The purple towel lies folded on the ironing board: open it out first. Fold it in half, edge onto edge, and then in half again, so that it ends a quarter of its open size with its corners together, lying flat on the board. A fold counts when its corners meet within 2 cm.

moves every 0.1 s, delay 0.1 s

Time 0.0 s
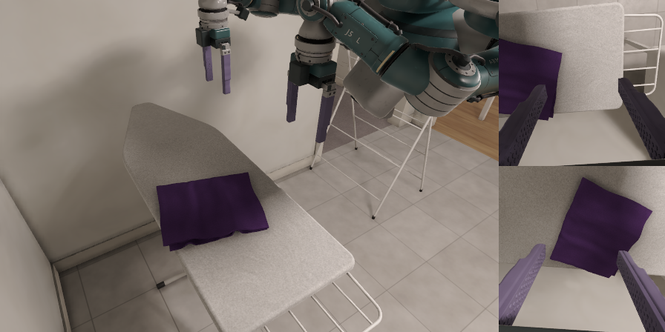C538 R480590451500600500553500415080e511549494 L528589395500600500553500415080e571551368

hold
R500503500 L500503500
R500509500e500509500 L500509500e500509500
R500518500e500518500 L500518500e500518500
R500525500e500523501 L500524500e500524499
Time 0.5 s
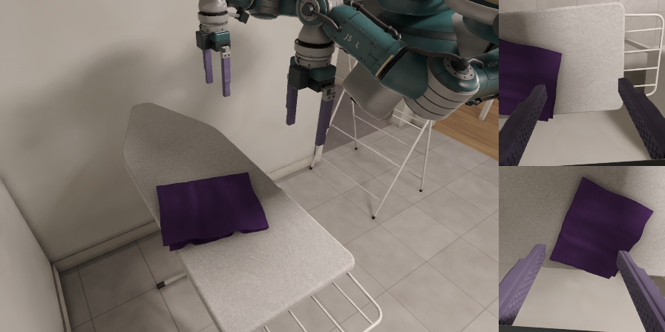C538 R480593451500600500553500415080e511550494 L528592395500600500553500416080e571553368

R500522500e500520501 L500522500e500520499
R500517500e500516500 L500518500e500517499
R500517500e500517500 L500517500e500517500
R500518500e500519500 L500518500e500518500
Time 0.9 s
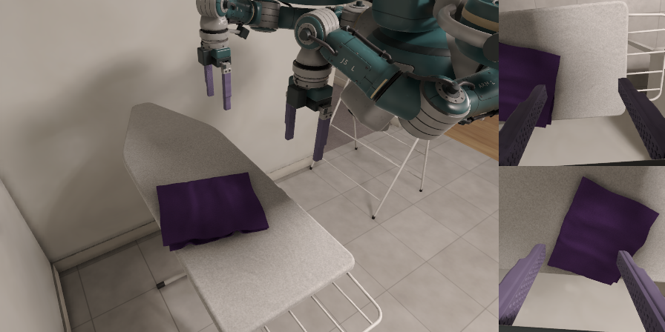C538 R480602451500600500553500415080e511559494 L528601395500600500554500416080e571562368

R500517500e500518500 L500516500e500517501
R500509500e500513499 L500509500e500512502
hold
L500500500
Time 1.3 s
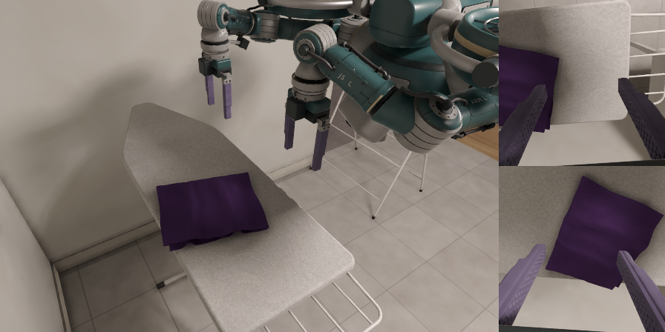C538 R480608451500600500553500415080e511566494 L528606395500600500553500415080e571568368

hold
hold
R506511492500503500460e500501500 L501505490500502501460e505500491
R513521483500505500460e499504498 L503510481499504502460e511500484
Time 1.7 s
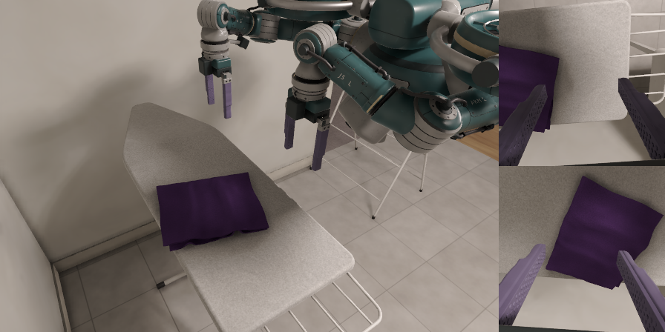C538 R480608451500600500553500415080e511566493 L528606395500600500553500415080e571568369

R516527478500506500460 L504513477499505502460e514500480
R516528478500507500460 L503513477499506502500e516499480
R517528478500507500462 L503514477499506502460e515499482
R518530477499507500500 L503515477499506502500e514500484
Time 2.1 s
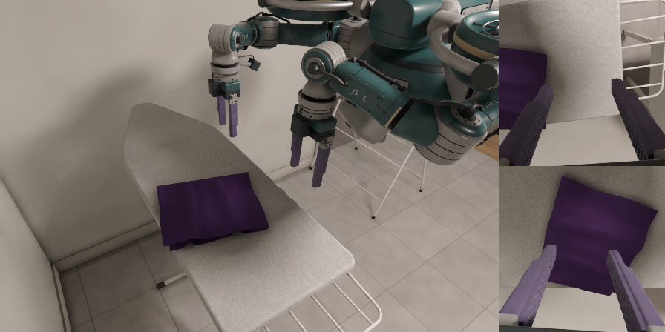C538 R487619442500600501544501410052e510569491 L529611385497600499546500411061e576568361

R518532476499507500500 L503517478499506502500e513504486
R518534475500506499500 L503518479499506502500
R519536474500506500500 L503520481499506502500
R519538474499506500500 L503521482499507502500
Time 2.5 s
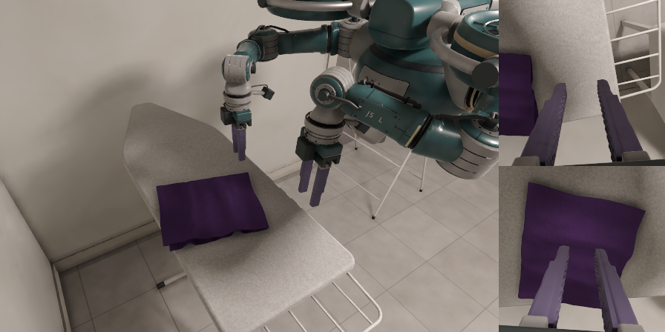C538 R494633431500600501535501406028e510575485 L530619376494600498538501408034e582570354

R519537475499505500500 L502521484499506503500
R518536476500505500500 L502522486499506503500
R516533478500504500500 L502521489499506502500
R514532480499503500500 L501520491499505502500
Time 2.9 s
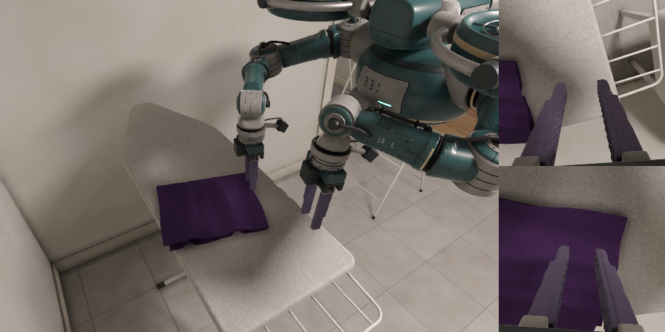C538 R502649421500600501528501404028e512583476 L531628370490599497529501404034e587575350

R512528483499503500500 L501517492499504502500
R511526485499503500500 L501517494499504501500
R510524485 L501516495499503501500
R509521488500502501500 L500514496500503501500
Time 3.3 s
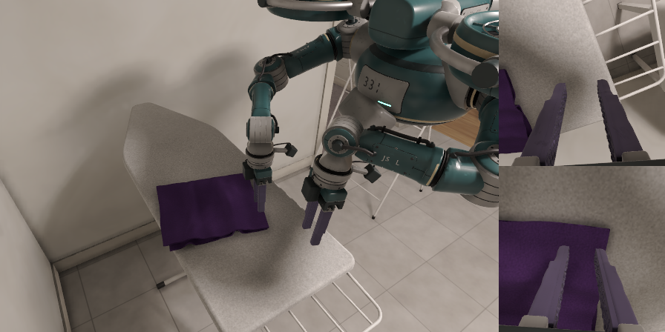C538 R507661413501600500524500403028e515590468 L531636367488599497523500403034e590579349

R506512493 L500508497500502501500
R502504497
hold
hold
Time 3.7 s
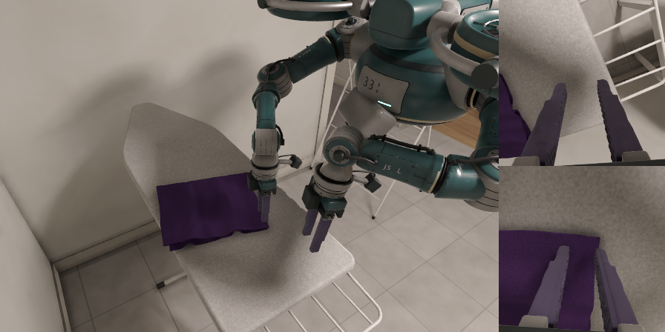C538 R509665411500600500522500403028e517593464 L531639366487599497521500402034e592581348

hold
R501502500
R502504501
R502505501
R502505501
R500499500
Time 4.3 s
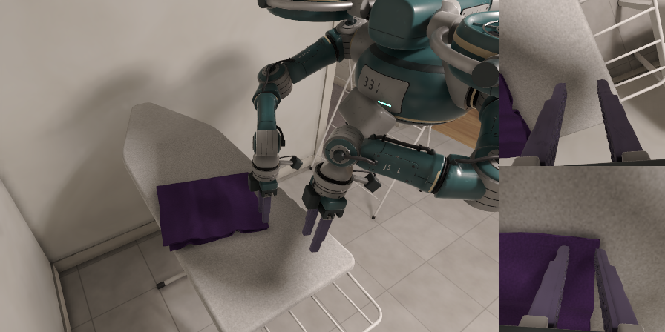C538 R509667411500600500522500403028e518593464 L531639366487599497521500402034e592581348

R500497500
hold
hold
R500500500
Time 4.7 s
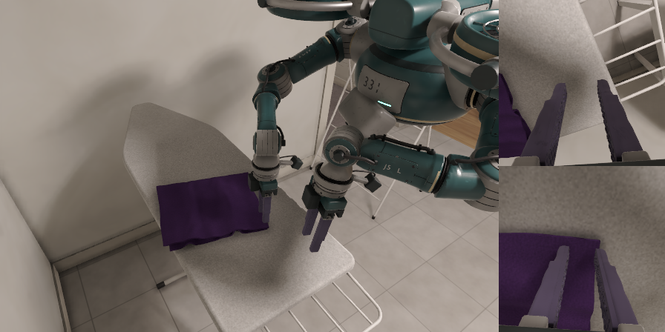C538 R510666411500600500522500403028e518593464 L531639366487599497521500402034e592581348

hold
R501500500
R501502500
R500505500
R500506500
R500500500
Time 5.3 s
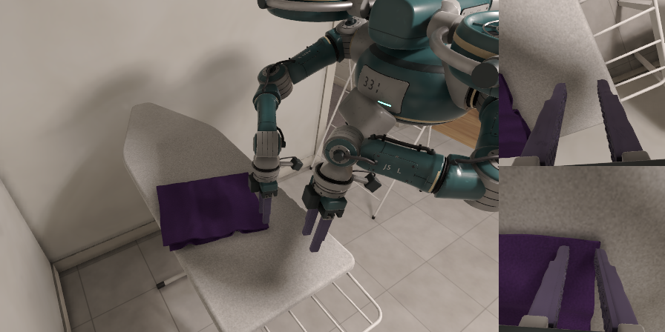C538 R510668411500600500522501403028e518593464 L531639366487599497521500402034e592581348

hold
hold
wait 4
R501501500
R501503500
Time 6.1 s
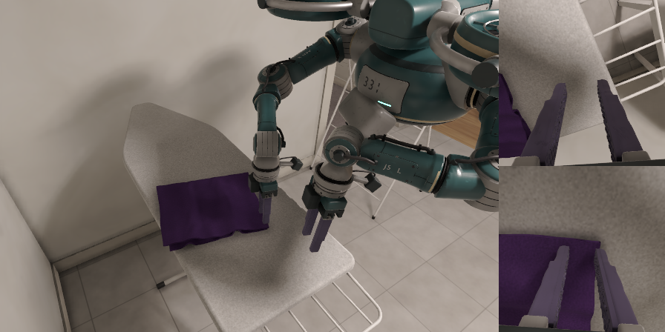C538 R510667411500600500522500403028e518593464 L531639366487599497521500402034e592581348

R500505500500500499500
R500505500
R500505500
R500505500
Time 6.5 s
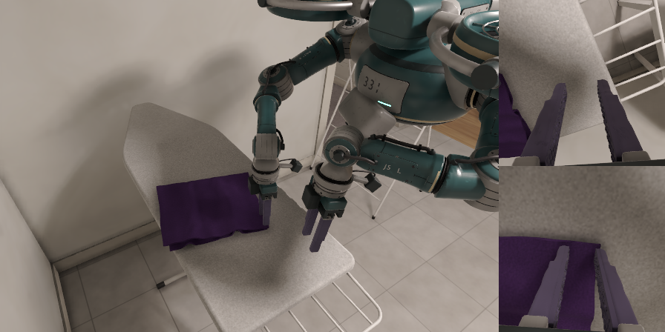C538 R510669411501600500522500403028e518594464 L531639366487599497521500402034e592581348

R500505500
R500505500
R500505500499499500500
R500505500
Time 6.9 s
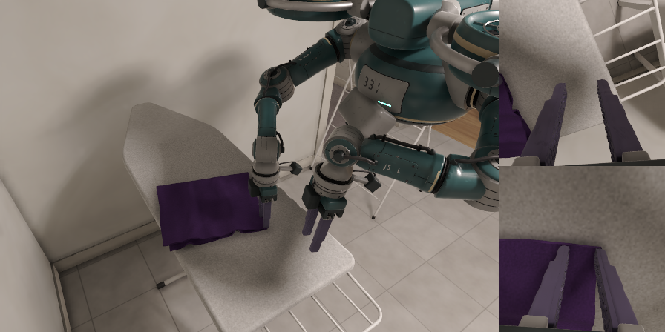C538 R510671411501600500522500403028e519595463 L531639366487599497521500402034e592581348

R500504500500500500500
R500504500
R500500500
hold
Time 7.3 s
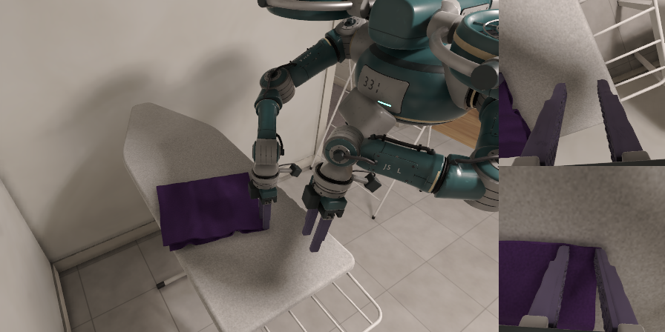C538 R510673411501600500523500403028e519596463 L531639366487599497521500402034e592581348

hold
R500500500
hold
hold
R500500500500500500490
R500500500500500500490
R500500500500500500490
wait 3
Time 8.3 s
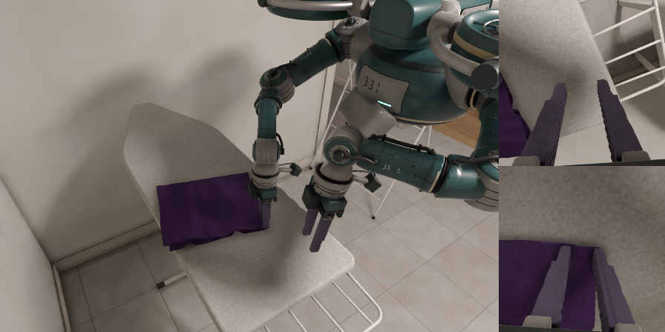C538 R510672411501600500523500403020e519596463 L531639366487599497521500402034e592581348

R500500500500500500493
R499500502
R499500503500500500494
R499501504500500500494
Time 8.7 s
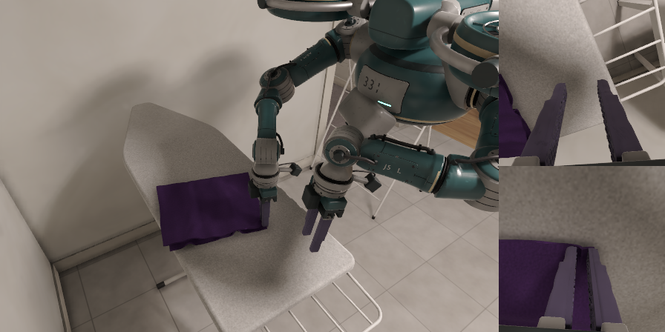C538 R510672411501600500523500403011e519596463 L531639366487599497521500402034e592581348

R499501505
R499500506
R499500505
R499500503500500500490
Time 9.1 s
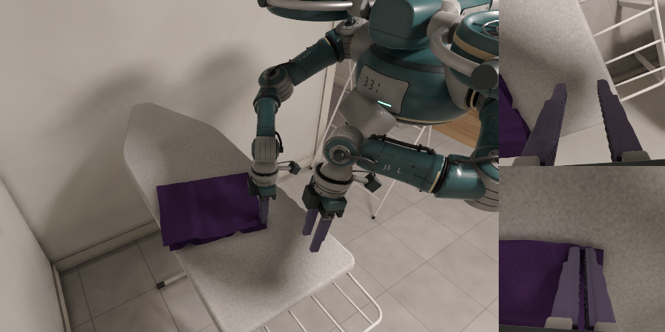C538 R509672413500600500523500403004e518596465 L531639366487599497521500402034e592581348

R499499501
R498495502
R497489504
R495484507
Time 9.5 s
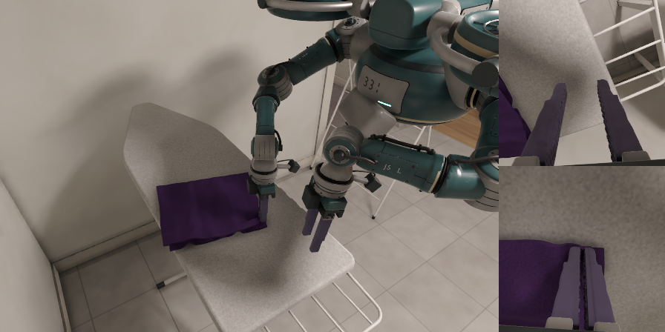C538 R509671414500600500523500403004e518595467 L531639366487599497521500402034e592581348

R494482510
R493481513
R491481516
R490482519
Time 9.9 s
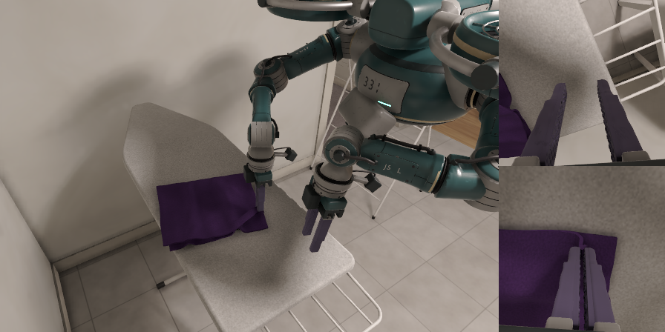C538 R507664418500600499523499403004e515591472 L531639366486599497521500402034e592581348

R490485519
R494491512
R498497504
hold
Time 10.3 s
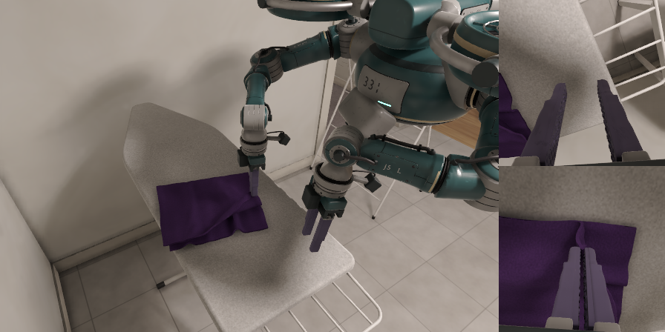C538 R503658425500600499523499403004e513588479 L531639366486599497521500402034e592581348

hold
R493490510500500502500 L499502501
R485479521499499503500 L498505504
R478474529499498503500 L495508510500500501500
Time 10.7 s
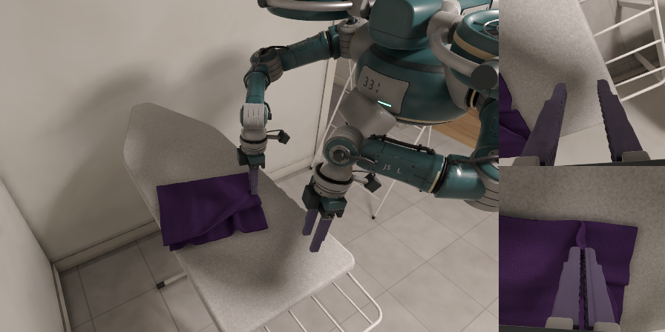C538 R502656427499600500523500403004e512587481 L531639366487599497521500402034e591581348

R476473532499497503500 L491509515499500503500
R475474534499496504500 L486511522498500506500
R473476537499496505500 L483513530498499508500
R473481538499495505500 L480514535499499508500
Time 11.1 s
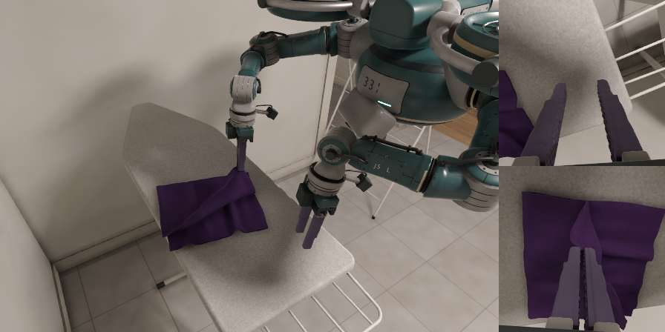C538 R492645440494600497527499404004e512581495 L528643372482598496521500402034e589584351

R473487539499495506500 L478515537499500508500
R472491540498495507500 L476517539498500507500
R473494538498495506500 L476518541498500507500
R478496532499496505500 L477520540499500506500
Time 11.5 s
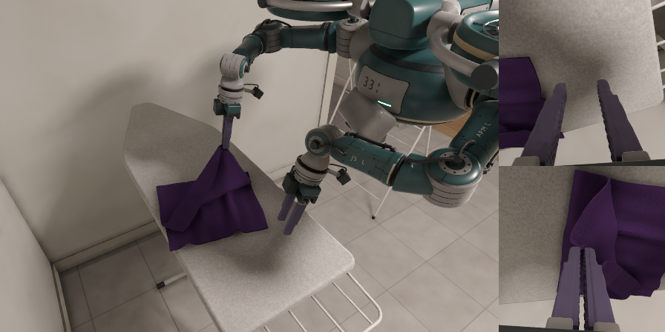C538 R481639457486599494534499406004e516577509 L519649388472596493522500402034e581589360

R483497524499497504500 L478522538499500506500e482511533
R487497515 L481524535499499505500
R490497507 L484525530499499505500
R493498502 L488524523499500504500
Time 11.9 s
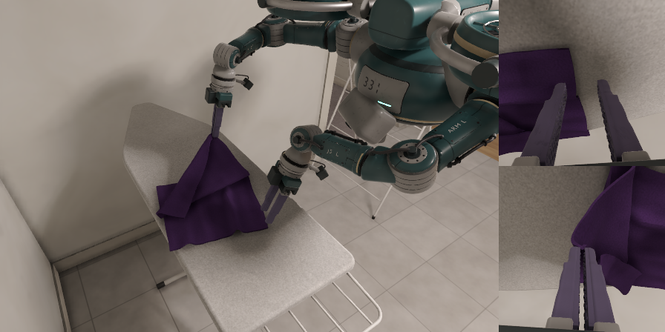C538 R473637468481598492538499407004e520575515 L510659404464593491523500403034e574595374

R495499500 L491520518
R497499499 L495512509
L498504503500500501500
hold
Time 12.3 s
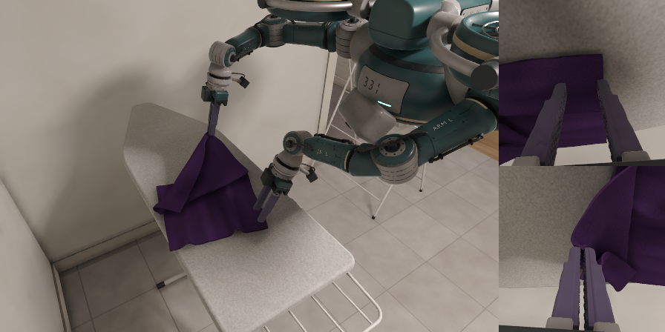C538 R471636468481598492538500407004e519575515 L506667412461592490523500403034e572599384

hold
hold
hold
hold
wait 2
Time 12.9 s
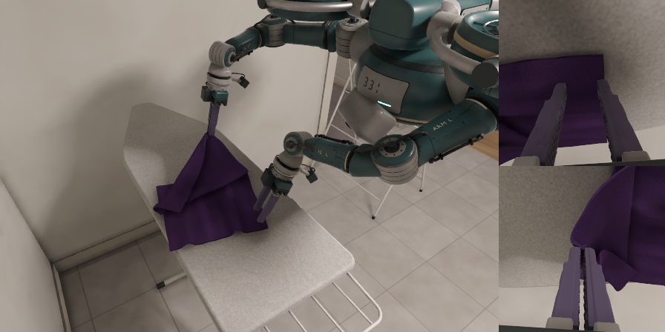C538 R471636468481598492538500407004e519575514 L506667412461591490523500403034e572599384

hold
L501509502
L502518504
L502517504
L501511501
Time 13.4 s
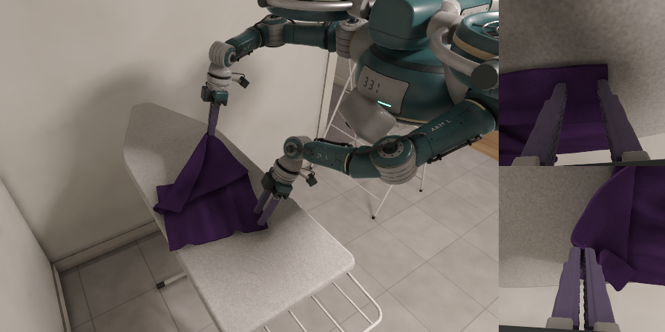C538 R471636468481598492538500407004e519575514 L506672413461591490523500403034e572600386

L500505500
L500502500
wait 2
L500502500500500500490
L500501500500500500490
L500501500500500500490
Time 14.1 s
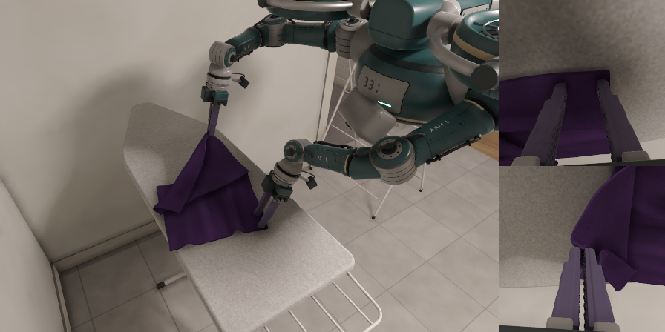C538 R471636468481598492538500407004e519575514 L506673413461591490523500403034e573602387

hold
hold
hold
L500501501500500500490
